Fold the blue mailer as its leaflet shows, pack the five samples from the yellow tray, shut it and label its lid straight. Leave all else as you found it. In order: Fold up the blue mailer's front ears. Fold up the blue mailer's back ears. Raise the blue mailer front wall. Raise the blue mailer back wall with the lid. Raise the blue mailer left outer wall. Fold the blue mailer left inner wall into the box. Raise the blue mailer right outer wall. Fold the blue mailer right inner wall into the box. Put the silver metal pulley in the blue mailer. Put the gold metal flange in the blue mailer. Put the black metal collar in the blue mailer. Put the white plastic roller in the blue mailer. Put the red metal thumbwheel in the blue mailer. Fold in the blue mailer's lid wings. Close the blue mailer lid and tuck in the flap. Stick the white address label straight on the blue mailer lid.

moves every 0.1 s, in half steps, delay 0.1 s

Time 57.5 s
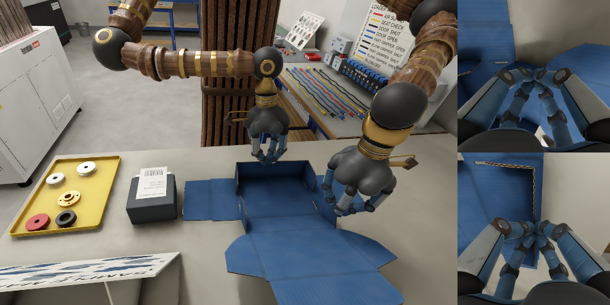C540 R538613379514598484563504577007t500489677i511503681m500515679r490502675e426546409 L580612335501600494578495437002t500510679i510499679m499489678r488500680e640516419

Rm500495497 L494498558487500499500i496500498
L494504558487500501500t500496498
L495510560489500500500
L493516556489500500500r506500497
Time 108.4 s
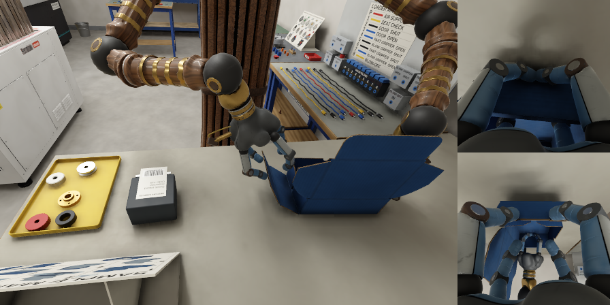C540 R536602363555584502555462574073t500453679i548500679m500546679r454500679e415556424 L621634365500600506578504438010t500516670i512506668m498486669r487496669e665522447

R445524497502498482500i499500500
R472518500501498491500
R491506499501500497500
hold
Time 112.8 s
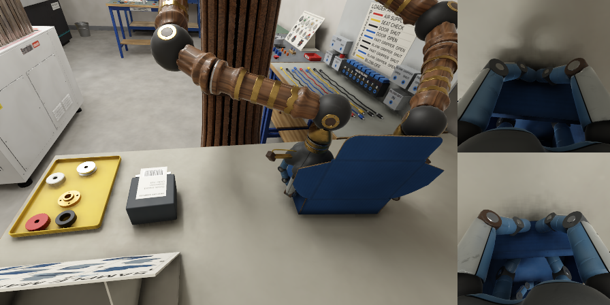C540 R562628362500600507566495575019t500479673i518499672m498518673r482502673e468540399 L621634365499600506578504438010t500516670i512506668m498486669r487496669e665522447

R494516502t500504498i491504496r511497494
Rt500505498i490504496m503489494r511497494
Rt500505498i490505495m503489494r511497494
Rt500505497i490505494m503488493r512497493
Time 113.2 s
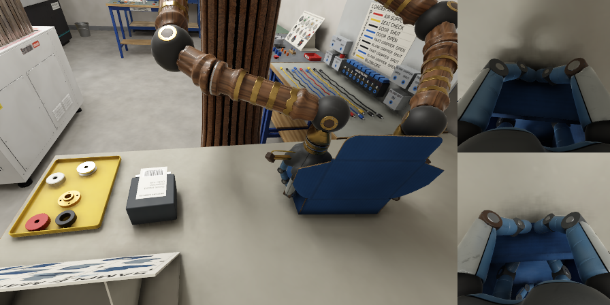C540 R562629362500600507567495574014t500481672i516498671m498515671r485502671e468541399 L621634365499600506578504438010t500516670i512506668m498486669r487496669e665522446

Rt500505497i489505494m503487493
Rt500506497i488505493m503486492r513497492
Rt500505497
L498500501500500500500
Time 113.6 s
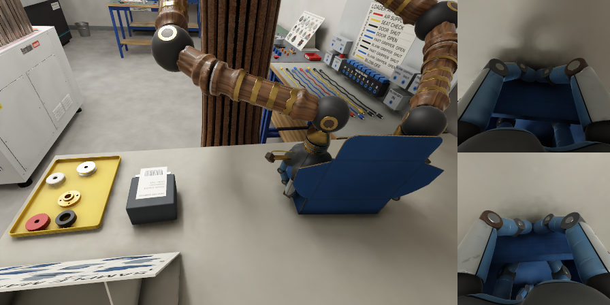C540 R562629362500600507567495574012t500482672i515498671m498514671r486502671e468541399 L621634365499600506578504438010t500516670i512506668m498486669r487496669e665522447

Ri488506493
Rr512496493
hold
Rm504487492 L496498501
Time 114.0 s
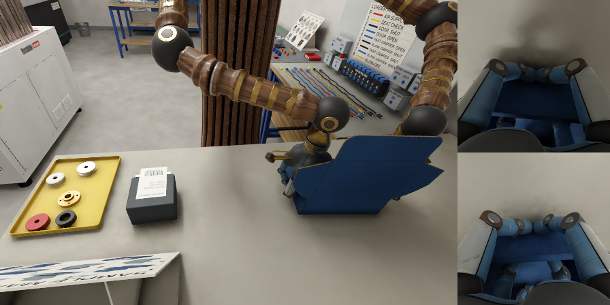C540 R562629362500600507567495574012t500482672i515498671m498514671r486502671e468541399 L621633365499600506578504438011t500517671i512506669m498486670r487497669e665522447

Ri488507493
Lr510503494
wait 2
Ri488508493 Lm502509494r509504494
Rr512495493 Li492494495
Rm504486491
L498498501m503509494
L499502503t500497498i495497497m502505496r505503496
Ri488509493m505486491 L500512504t500499500i499499500m502500500r500502500
L500520506502502499500t500501500i501500500m502498500r498502500
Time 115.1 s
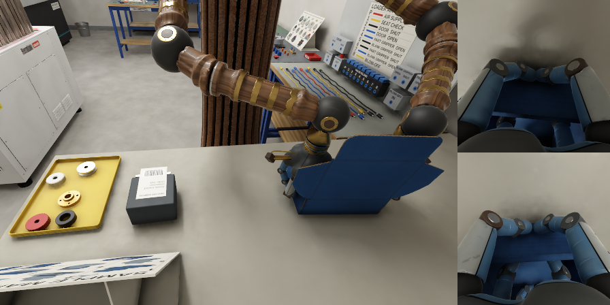C540 R562629362500600507567495574012t500482672i515498671m498514671r486502671e468541399 L621633365499600506578504438011t500517671i512506669m498486669r487497669e665522447

L500520506t500502501i502500501m502497501r497502501
Rr512494493 Lt500503501i503500501m502496501r496502501
L500518506t500504502i503500501r495502502
Ri488510493 Lt500513505i512498504m502486505r485503506
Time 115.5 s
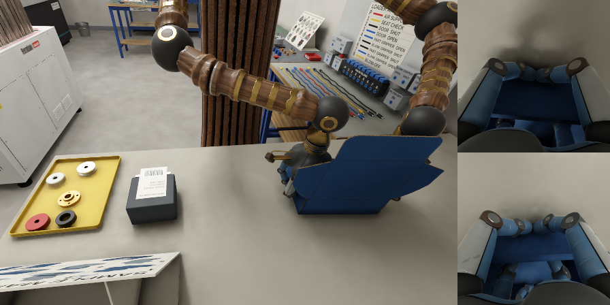C540 R562629362500600507567495574012t500482672i515498671m498514671r486502671e468541399 L621634365500600506578504437013t500517669i514506669m498485668r486496668e665522447

Lt500521509i516496507m503477510r476505511
Lt500527511i517495507m503471512r470506513
Lt500530512i518496508m503469513r466505514
Rm506486491 Lt500529511i517496506m502470512r466504513
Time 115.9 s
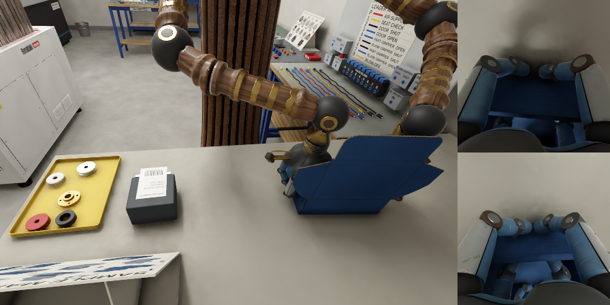C540 R562629362500600507567495575012t500482672i515498671m498514671r486502671e468541399 L621633366500600506578504437034t500527673i529502675m500474672r477500671e665522447

Ri488511493 L501524504t500527509i514497505m501471510r466503512
Rr512493493 L501526504t500513506i505499502m500485506r481500508
L501526502t500501501i493500498m499499501r495499503
L501526502t500493498i484501494m499509497r504499499
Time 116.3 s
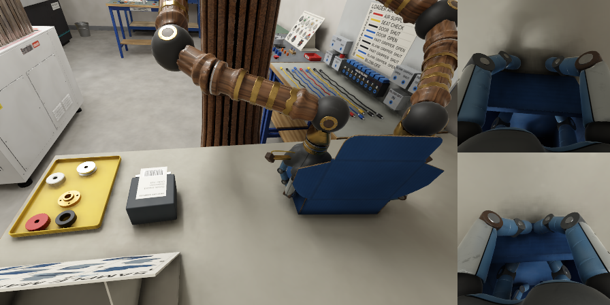C540 R562629362500600506567495574012t500482672i515498671m498514671r486502671e469541399 L622631365500600505578503437058t500540678i542499680m501462678r467501676e666521447

L501524502t500489496i479501491m499516494r511499496
Ri488512493 L501520502r510499497
L504514505t500495499i493500497m499509497r507500499
L503496507t500510506i515500507m500486507r484500508
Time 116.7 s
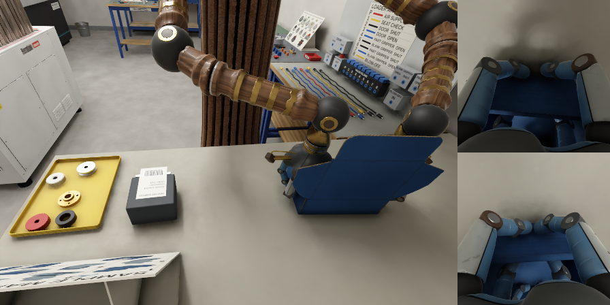C540 R562629362500600507567495575012t500483671i515498671m498514671r486502671e468541399 L621633364500600505578504437033t500528673i522500672m500476673r477500671e665522447

Rt499505497i488512492m506485490 L501464508502502499500t500514507i517500507m500485507r479501509
Rt499505497 L500434504498504501500t500514506m500487505r477500508e518462502
Rt499505497r511492493 L500420504498504501500t500504501r491500502
Rt499505497i488513492 L498422505498504501500t500493499i496500500m500505500r506500499
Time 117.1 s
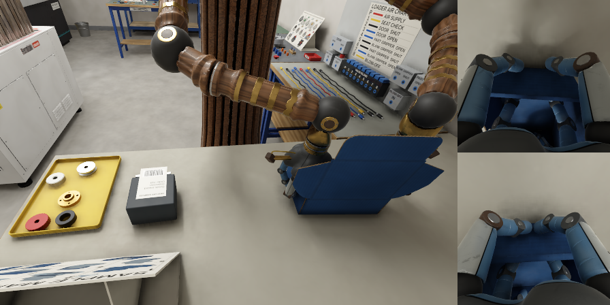C540 R562629362500600507566495575012t500482671i515498671m498514671r486502671e468541399 L622623365500600504576503436060t500542680i537500679m500462679r458500680e668517448

Rt499505497 L494424507496502501500i495500500m500505500r508500499
Rt499505497m507485490 L486428514490494508500t500493499r508500499
Rt499505497 L468436529479480519500t500494500i495500500m500505500r506500500e541496570
Rt499505497 L454448543474466527500t500495500i495500500m500505500r506500500e543524597
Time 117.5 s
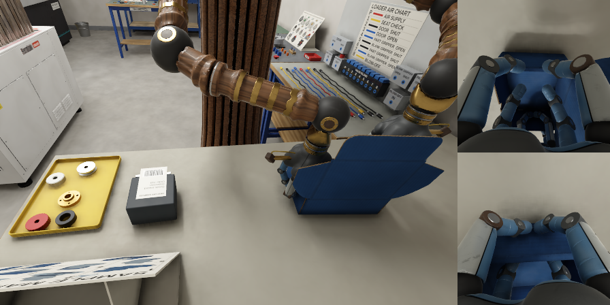C540 R562629361500600507566495575012t500483671i515498671m498514671r486502671e468541399 L619607367496600497578502438047t500533679i533500679m500467679r465500679e674510453

Rt499505497 L440464551474458533500t500495500m500505500r506500500
Rt499505497i488514492r511491493 L433480553477454536500t500495500i495500500m500505500r506500500
Rt499505497 L426492554483454539500t500495500i495500500m500505500r506500500
Rt499505497 L423498551485454540500t500495500i495500500m500505500r506500500
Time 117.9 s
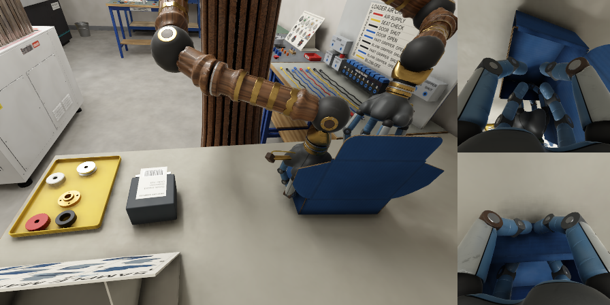C540 R562629362500600507567495575012t500482671i515498671m498514671r486502671e468541399 L606600377477594475592513464035t500527679i528500679m500472679r471500679e681519477

Rt499505497 L419500541486454537500t500495500i495500500m500506500r506500500
Rt499505497 L417504529490458536500t500495500i495500500m500506500r506500499
Rt499505497i487515492 L413508518494462534500t500495500i495500500m500506500r506500499
Rt499505497 L412512510498464533500t500495500i495500500m500506500r506500500
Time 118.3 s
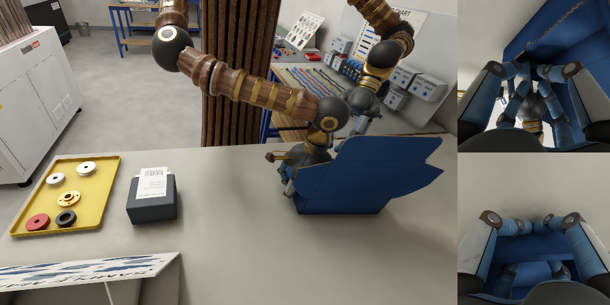C540 R562629362500600507566495575012t500482671i515498671m498514671r486502671e468541399 L588600384464582457592537494023t500521679i522500679m500479679r478500679e675542498

Rt499505497 L410516504499464532500t500495500i495500500m500506500r505500500
Rt499505497 L412518499498468529500t500495500i494500500m500506500r505500500
L422520491500476522500t500495500i494500500m500506500r506500500
Rt499505497m508484489r511490493 L439522487499484515500t500494500i494500500m500507500r506500500e434554501
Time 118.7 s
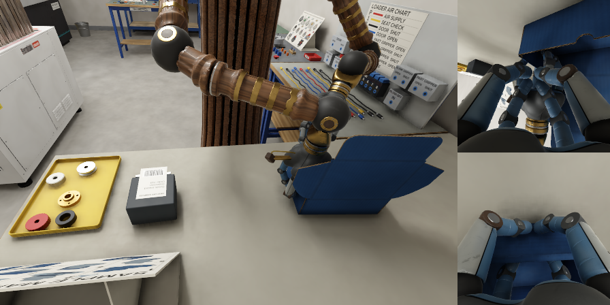C540 R562629362500600507566495575012t500482671i515498671m498514671r486502671e468541399 L569603384458573446580558515010t500515679i517500679m500485680r484500679e657564508

Rt499505497 L460524485t500494499i494500499m500507499r506500499e455534494
Rt499505497i487516491 L477518490t500494499i494500499m500507499r507500499
Rt499505497 L490508495t500494499i493500499r507500499
Rt499505497 Lt500497499i496500498m500505498r504500498
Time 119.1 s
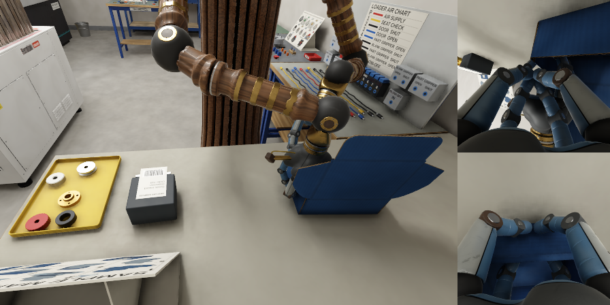C540 R562629362500600507566495575012t500482671i515498671m498514671r486502671e468541399 L561607380457571444577561519002t500511680i513500680m500489681r487500681e647572507

Rt499505497 Lt500494497i491500495m500510495r509500495
Rt499505497 Lt500493497i491500495r509500495
Rt499505497 Lt500493497
Rt499505498i487517492r511489494 Li491500496
Rt499505498
Rt499505498
Rt499505497i487517491r511489493 Lm499509495
Rt499505497m509484489 Lt500495497i492500496
Rt499505497 L496498501r508500496
Rt499505497
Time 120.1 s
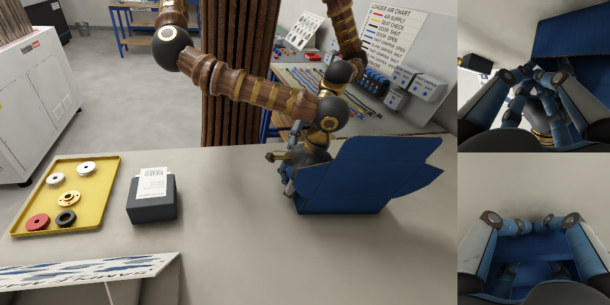C540 R562629361500600507566495575012t500483672i515498671m498514671r486502671e468541399 L561607380457571443577561519000t500509680i512500681m500490681r488500681e647572507

Rt499505497 L497506499i492499495
Rt499505497 L497516497m500508495
R497512503t499505497 L497524497t500495497i493499496
R500514504t499505497 L497530499
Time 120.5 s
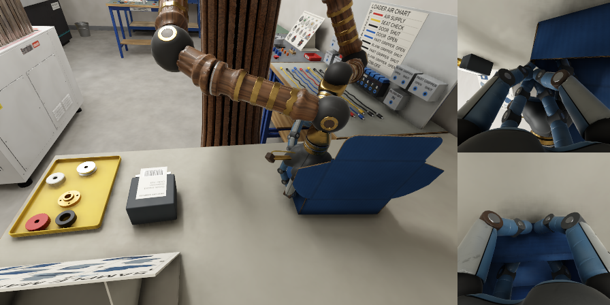C540 R562629361500600507566495575012t500483672i515498671m498514671r486502671e468541399 L561609380457571443577561519000t500510680i512500680m500490681r488500681e647572507

R500518504t499505497 L498534501t500491494i484500491m500518489r516501490
R500524504t499505497 L496540501t500486490i472501481m500531479r528502480
R500530504t500506497i486502492m501486492r513499492 L496544501t500483487i465502474m501539471r535503473
R500534504t500506497 L496548501i465503474
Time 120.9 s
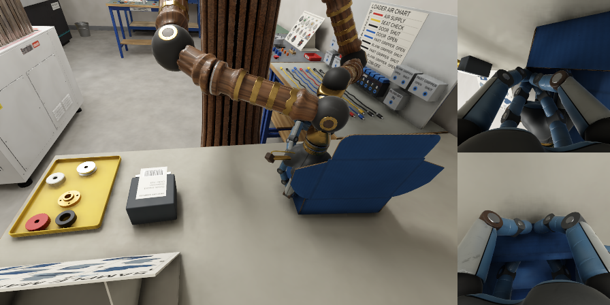C540 R562629361500600506567495574012t500482671i516498671m499514671r486502671e469541400 L561612379457569442576562518000t500501674i512495680m500487681r488495680e647572507

R501534504 L497546503506500498500t500486490m501540471r535505474e487512501
Lt500488492i466508476
Lr536506474
Lm502542470
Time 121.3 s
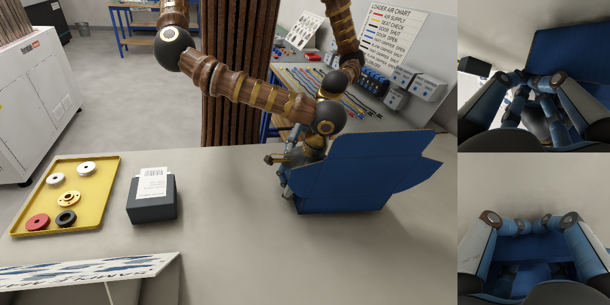C540 R562631362500600507567495574011t500483671i513495669m497513670r486503670e469542400 L561614379457569442576563518000t500497672i510490678m498486682r488494680e646573508

Li467507477m502539473r535504475
L496532501t500494495i472508481m502535475r530504479
L497524503t500507502i488508492m502518488r513504491
L498508505t500514504i503508499m502501495r498504498
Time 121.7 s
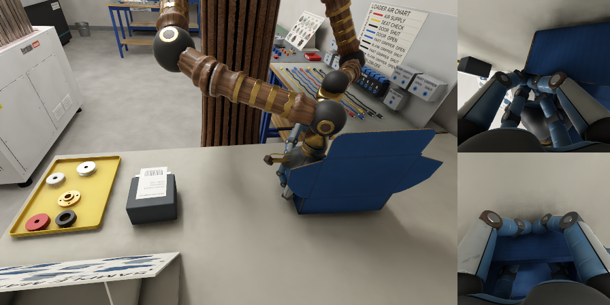C540 R562631362500600506567495574011t500483671i513495669m497513671r487503670e469542400 L561614379457569442576563518000t500497672i510489678m498485682r488493680e646573508

L499490509t500514507i501505501m502505497r502504499
L504472516t500520509i505504502m501499498r496505500
L510458522i501504501m501500500r499505500
L525452533501502497500t500515503i506504500m500494499r494503499e529476519
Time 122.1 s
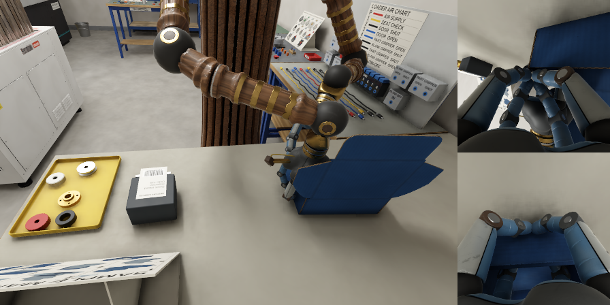C540 R562632361500600507567495574011t500483671i513495669m497513671r487503670e469542400 L562610382458571443577561519008t500514679i515495679m500486680r486498679e648572508

R498514505 L540456543500506496500t500510500i511504500m500489500r489501500e542462527
R493512505 L556466541503516486500t500511499i514502500m500486500r486500500e567438509
R486508503 L569474536506528476500t500507499i511501500e587414482
R466508500 L575480529506536472500m500493500e594396466
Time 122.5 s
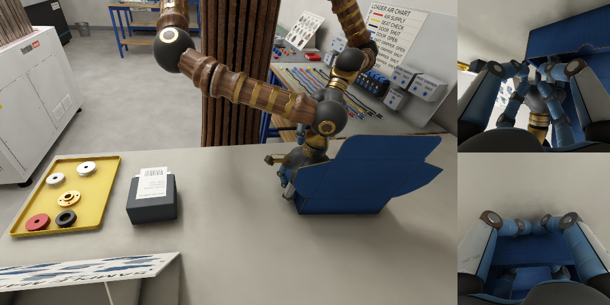C540 R562632361500600506567495574011t500483671i512495669m497513671r486503670e469542400 L573601390459575448583555514033t500528679i525499679m500475679r475500678e658563513

R446508499i490505494 L576482527508540469500t500499500i502501500m500498500r498500501e588388460
R431508498 L570484521509542467500t500504500i506500500m500494500r495500500
R426508496503498501500 L559484508509542467500t500508500i508500500m500492500r492500500
R428508495r513496492 L539488490509546467500
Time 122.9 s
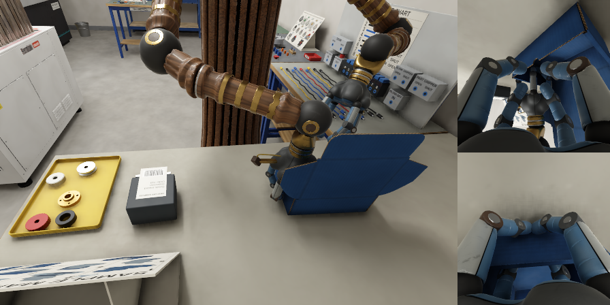C540 R551631360500600506566495575011t500483671i512495669m497513671r487503670e460543401 L589598396465586464594534490042t500531679i531500679m500469679r469500679e676540505

R430508495502498499500 L521492471509548467500
R428508495e445502508 L506494455507548467500
R428508495501498502500 L495496448505548468500
R426508498i490506494m502487492 L490498457503538475500
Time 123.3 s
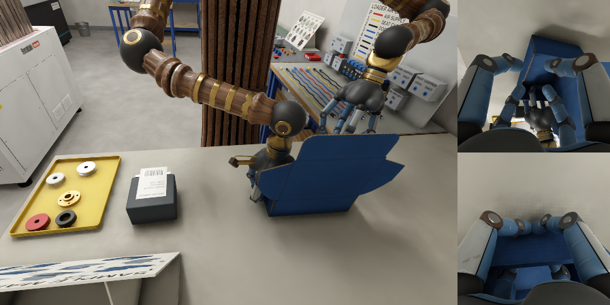C540 R536631358500600506565495576010t500483671i512495669m498513671r487503670e447544402 L594597389477595479590512457055t500537679i537500679m500463679r463500679e682521482

R426508498 L490496474503524484500
R426508498502498499500 L494496489501512491500
R429508499
R430508496
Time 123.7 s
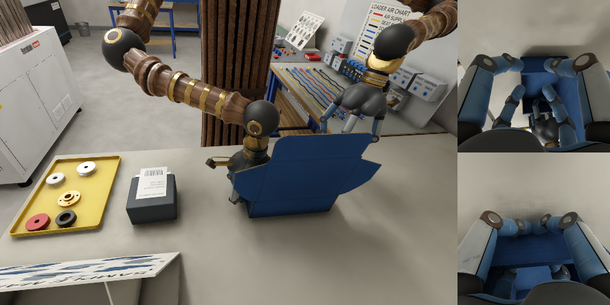C540 R521632356500600506564495577010t500483671i512495669m498513671r487503670e435545405 L593597384484598484582504443055t500537679i537500679m500463679r463500679e679513466

R435508497503498501500e463496510
R448508498e472494506 L498500501
R463508499t500504497i491504495m502489493r511497493
R479504501t500502499i496502498m501495497r505499497
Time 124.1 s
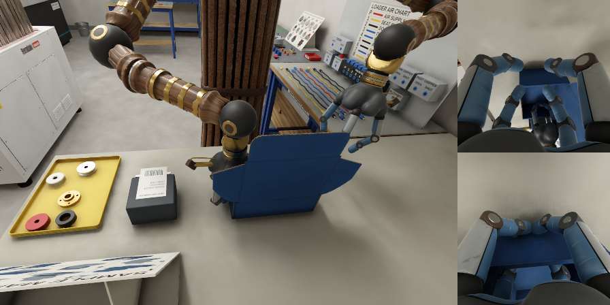C540 R509632355500600506563495577011t500483671i512495669m498513671r487503670e424544409 L593597384484598484582504443055t500537679i537500679m500463679r463500679e679513466

R488500502t500499500i501500500m500501500r499500500
R495498504t500499500
Rt500498500i502500500m500502500r498500500
Rt500498500i502501500m500502500r498500500
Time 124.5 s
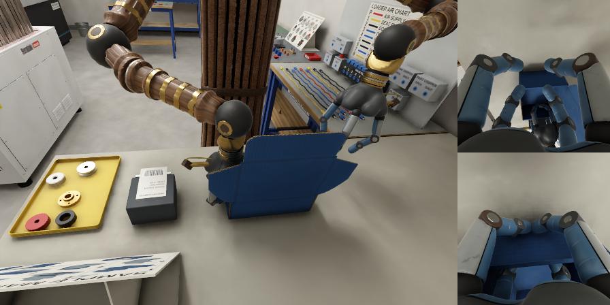C540 R508631355499600507563495577014t500481672i514494670m497515671r485504671e423544409 L593597384484598484582504443055t500537679i537500679m500463679r463500679e679513466

Rt500495501i506501501m500505501r495499501
Rt500487504i517504506m501514504r484498505
R498500501t500487506i520505508m502516506r478496507
Rt500489505m502515505r484497506
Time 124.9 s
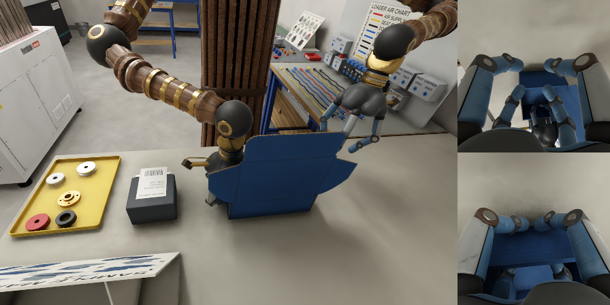C540 R508631355499600507563495577031t500473674i523496673m498523673r476502674e423544409 L593597384484598484582504443055t500537679i537500679m500463679r463500679e679513466

Rt500493503i510503504m502510504
Rm501506502r493499503
Rt500497501r492499503
R499492503m500502501r491499504
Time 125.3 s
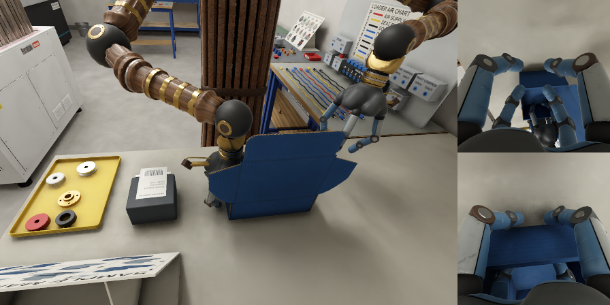C540 R508631355499600507563495577053t500463678i536500678m500536678r467500676e423544409 L593597384484598484582504443055t500537679i537500679m500463679r463500679e679513466

R499480503498500501500i501500501r490499505
R498458501r495500502
R497438503497500499500r501500499
R497426503497500499500r503500498
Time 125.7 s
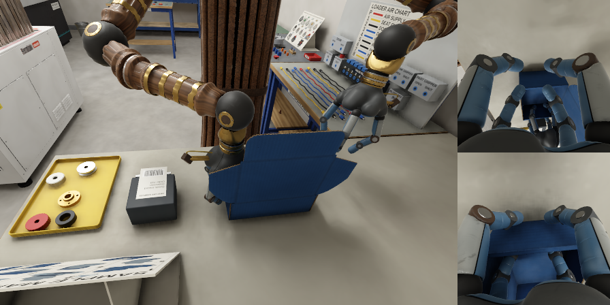C540 R508625355499600506563496577055t500463679i538500679m500537679r458500680e422543408 L593597384484598484582504443055t500537679i537500679m500463679r463500679e679513466

R496424506497500499500t500498500i502500500m500502500r502500499e486468486
R487422511497500497500
R475424520495500493500m500502500r499500500
R449438524495498493500
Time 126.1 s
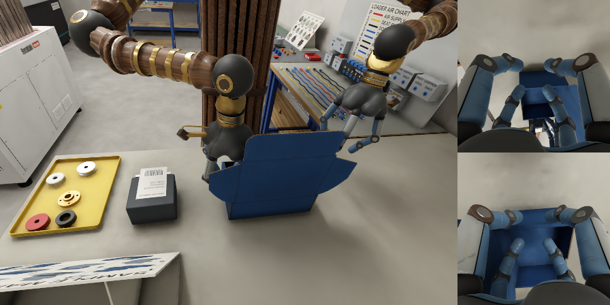C540 R507608357501600502563497577058t500461679i539500679m500539679r461500679e416537407 L593597384484598484582504443055t500537679i537500679m500463679r463500679e679513466

R424456526498498494500
R407472525
R399480521502498499500e428486547
R394484521501496502500e430482548
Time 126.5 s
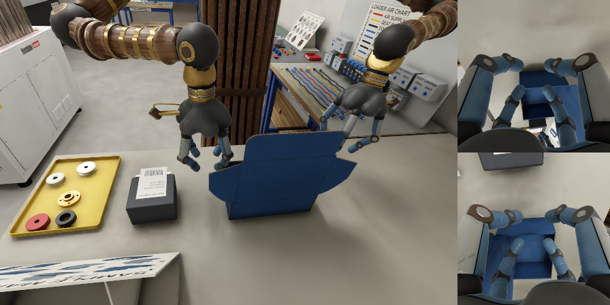C540 R490599361505600500562497578059t500461679i539500679m500539679r460500679e401535416 L593597384484597484582504443055t500537679i537500679m500463679r463500679e679513466

R394486519e434482551
R396488520503498501500
R397490522503498503500
R396494520501498504500
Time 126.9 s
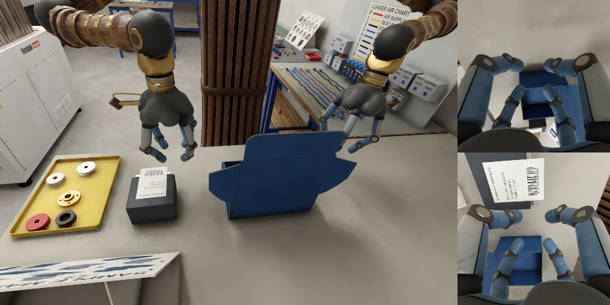C540 R467596365504600500561497579059t500461679i539500679m500539679r460500679e384532429 L593597384484598484582504443055t500537679i537500679m500463679r463500679e679513466

R398500519t500498500i502500500m500502500r499500500
R398508519501498502500t500495500i505500500m500505500r495500500
R398512519
R401518520501498502500
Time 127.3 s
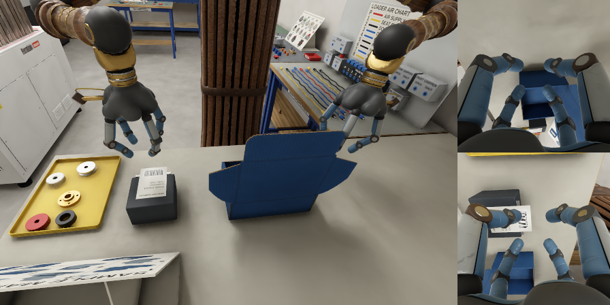C540 R445597369503600500560498580065t500458679i542500679m500542679r458500679e372529444 L593597384484598484582504443055t500537679i537500679m500463679r463500679e679513466

R401524520501498502500e466486558
R403530520499498503500
R403532520499498503500
R403536520499498503500
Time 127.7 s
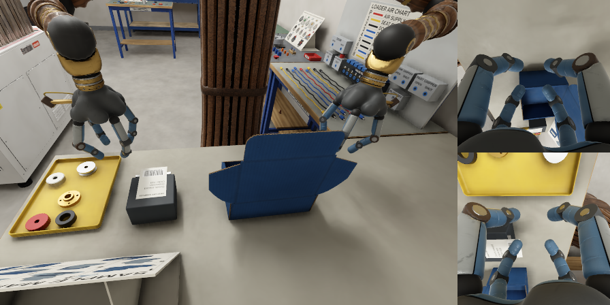C540 R423603373502600500558499581069t500456679i544500679m500544679r455500679e364527458 L593597384484598484582504443055t500537679i537500679m500463679r463500679e679513466

R402536518499498503500
R406534518501498502500
R413532518501498502500
R433526515499498503500
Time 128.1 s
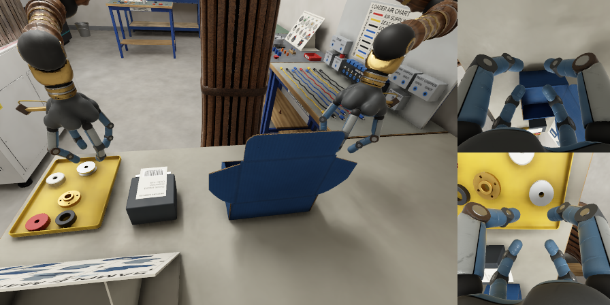C540 R401611376501600500557499582069t500456679i544500679m500544679r455500679e360527471 L593597384485598484582504443055t500537679i537500679m500463679r463500679e679513466

R455516511
R479506506
hold
hold
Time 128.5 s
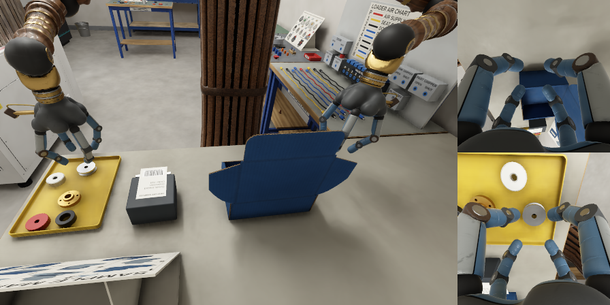C540 R392614378501600500556500583069t500456679i544500679m500544679r455500679e359527476 L593597384485598484582504443055t500537679i537500679m500463679r463500679e679513466

hold
hold
R501496504
hold
hold
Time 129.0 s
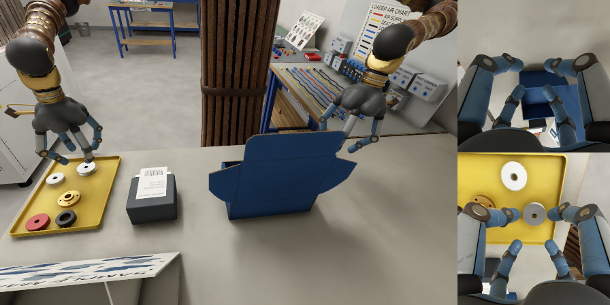C540 R393614378500600500556500583069t500456679i544500679m500544679r455500679e359527476 L593597384485598484582504443055t500537679i537500679m500463679r463500679e679513466

hold
R503516501i499500500r501500500
R501536504
R501554504
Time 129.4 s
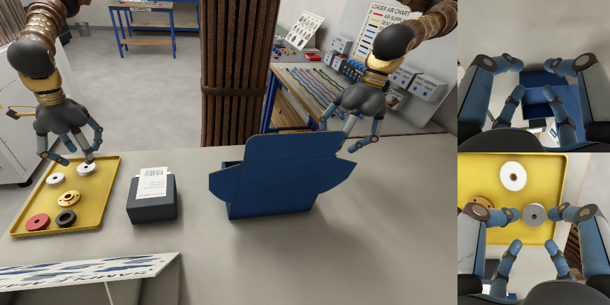C540 R393617378501600500556500583069t500456679i544500679m500544679r455500679e360527476 L593597384485598484582504443055t500537679i537500679m500463679r463500679e679513466

R500562504
R501556504
R501542504
R503522501
